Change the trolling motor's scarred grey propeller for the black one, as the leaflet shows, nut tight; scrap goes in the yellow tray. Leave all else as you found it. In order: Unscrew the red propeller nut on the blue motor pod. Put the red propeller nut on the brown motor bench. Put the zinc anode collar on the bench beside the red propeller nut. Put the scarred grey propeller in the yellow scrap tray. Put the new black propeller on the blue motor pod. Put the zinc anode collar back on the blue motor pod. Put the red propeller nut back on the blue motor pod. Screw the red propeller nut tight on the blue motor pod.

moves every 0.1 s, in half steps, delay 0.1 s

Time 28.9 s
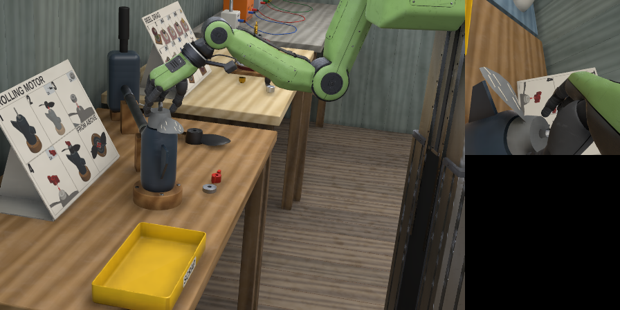C522 R466626640476592530421500439034t515513624i515580625m506543573r490541565e563605652

Ri500495500
Rt500499500i500495500
Rt500499500i499500500
Rt500507499i500494499
Rt501515498i501487498m500500497r500500497
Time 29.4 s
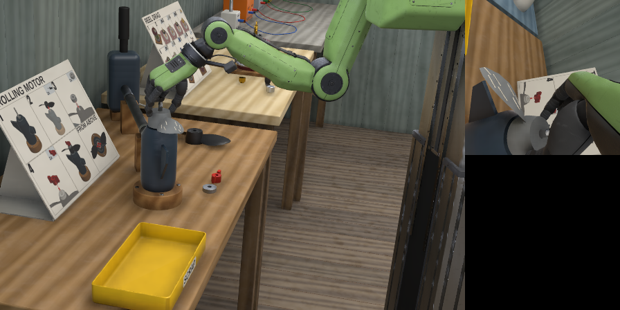C522 R466626640476592530421500439030t515515624i515575625m506543573r490541565e563605652

Rt501519497i502482496
R501498502m500500497r500500497
R501486502t502519497i503481496m500500497r500500497
R496482502494510496500m500500497
R494484502483524490500i502481496m500500497r500500497
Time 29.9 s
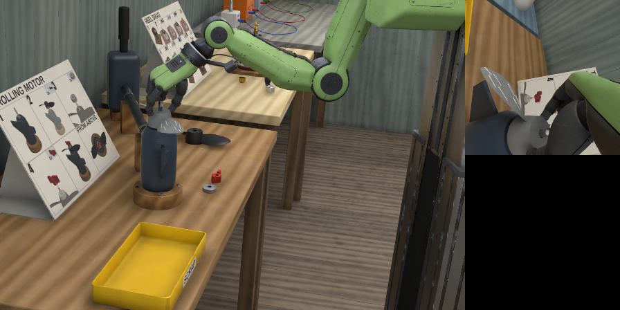C522 R466626641477592530421500439027t515517624i515574625m506544569r490541562e562605652

R495496504471540484500m500500497r500501497
R494504507462556481500
R497506508461560484500m500500497r500501498
R499506507466554491500
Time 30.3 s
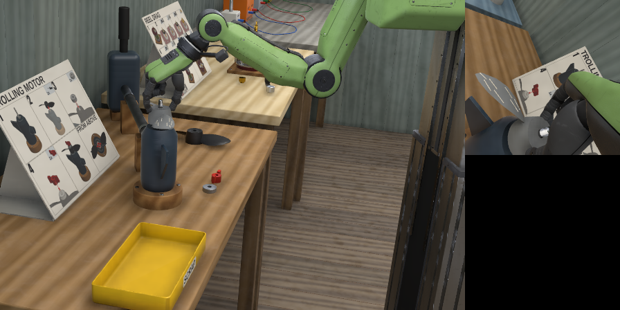C522 R466624641493598516407499463027t515517624i515573625m507544566r490542558e558603654

R500506506470546495500
R500506506472542496500m500501499r500501499
R500508506467548499500
R503510507460556502500
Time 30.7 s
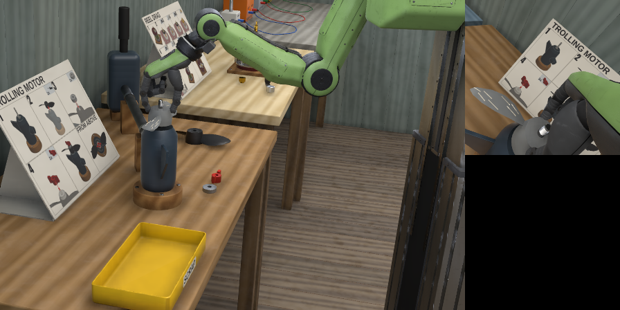C522 R466625641499600494400499497027t515517624i515573625m507544563r490542557e557603657

R506510508457556507500
R508510508463546509500
R506500504473532507500
R503484503
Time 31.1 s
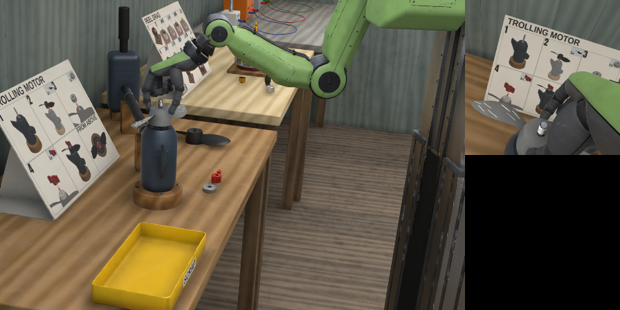C522 R466625642488594468406499535027t515517624i515573625m507545563r490543556e563605660

R503458501496504502500
R502430499
R502416499
R502416499500500500500t500516497i502483496
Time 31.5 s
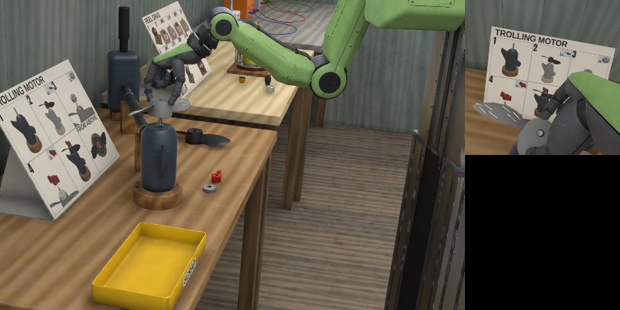C522 R466617642484592464409500541027t515518624i515574625m507545563r490543556e562605661

R495430489500498500500t501518497i503481496
R484450472500492500500t500516497i502483496
R477474462500488500500t501518496i502481495
R478496464500488500500
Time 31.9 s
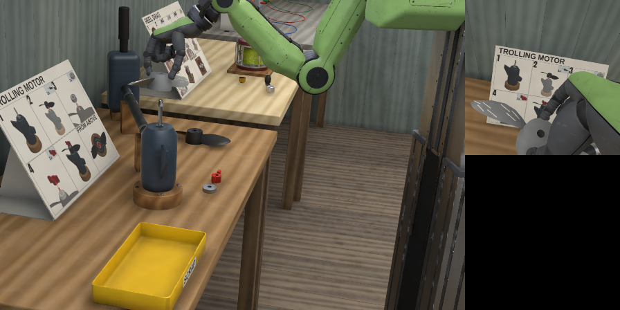C522 R465602640484592463408500539027t515518624i515573625m507545563r490543556e554602658

R485506474500492500500
R495504487500496500500t502519496i503482496
hold
hold
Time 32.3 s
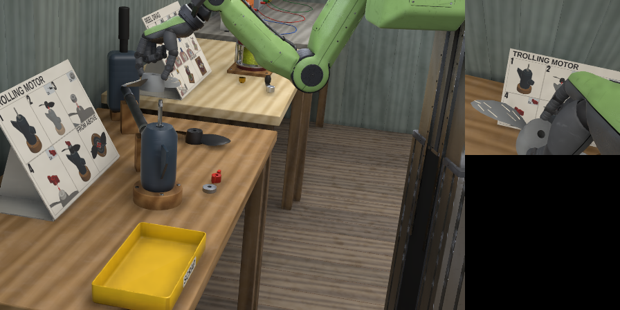C522 R462602634487592463406500533027t514517624i515573625m507545563r490543556e551601654

hold
R499500498 B500500504
B500500514
B500500529
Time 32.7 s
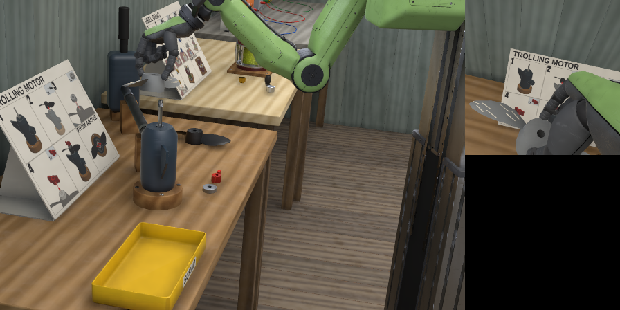C522 R462603634487592463406500533027t514517624i516573625m507545563r490543556e551601653

B500500544
R500498496 B500500557
B500500566
B500500572
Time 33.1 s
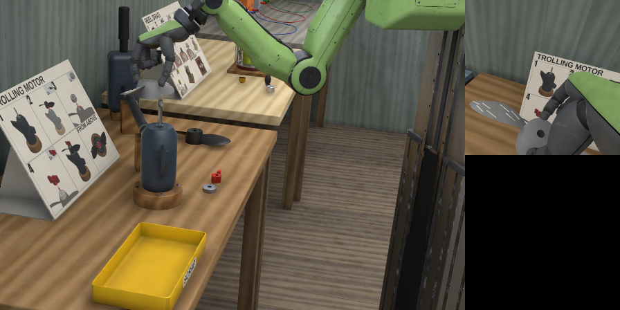C522 R461603616491592461402500522027t514518624i516573625m507545563r490543556e548601646

R500500500500500500500 B500500574
B500500573
R502498499t503519497i501482496 B500500568
R502498499 B500500561
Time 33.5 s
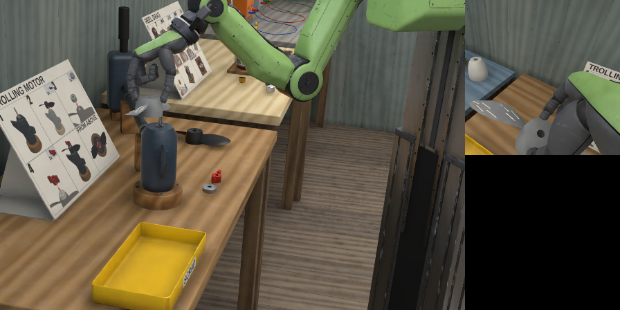C522 R465603585500592460400500501027t514518624i516573625m507545563r490543556e543601633

B500500549
B500500535
R501498502 B500500520
R500498504
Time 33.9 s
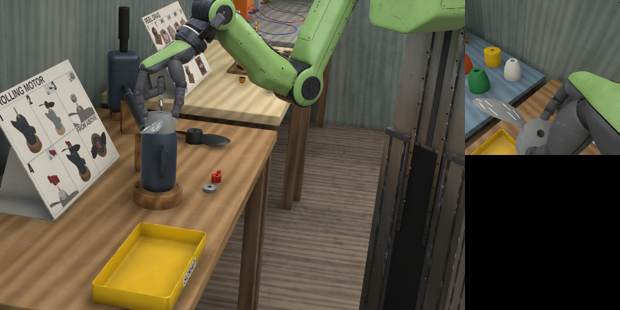C522 R472603563506592461401500486027t516518624i515573625m507545563r490543556e542601623

hold
hold
hold
hold
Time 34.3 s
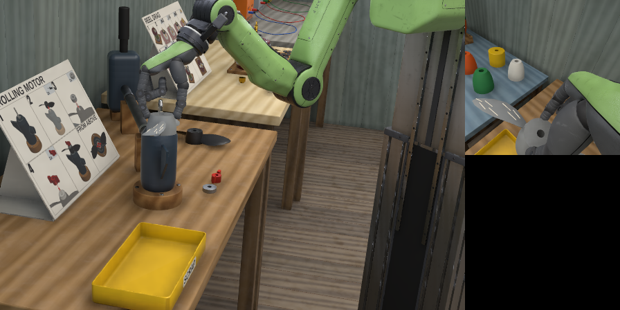C522 R472602562506592461401500485026t516518624i514573625m507545563r490543556e542601622

R501520497
R500544494
R499568492500498500500
R497582488t501518496
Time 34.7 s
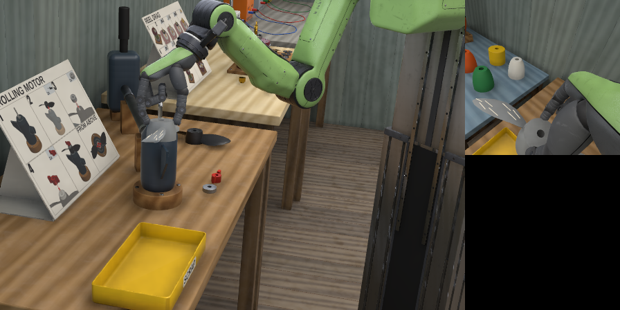C522 R472607562506592461401500485026t516518624i514573625m507545563r490543556e544602623

R498602486500498500500
R497614484500498500500
R497620484500498500500
R497620484
